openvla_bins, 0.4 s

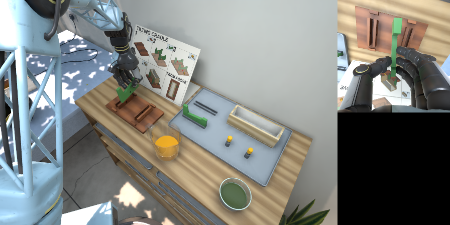R -179 -142 899, 4 64 77, -86 -37 35, 6, tips 0 -16 175, 30 14 178, 0 14 178, -30 14 178. Base. Camera 756, -4 -63 -78

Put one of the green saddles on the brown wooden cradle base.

102 135 155 130 145 149 0 128 128 128 128 128 128 128 128 128 128 128 128 128 128 128
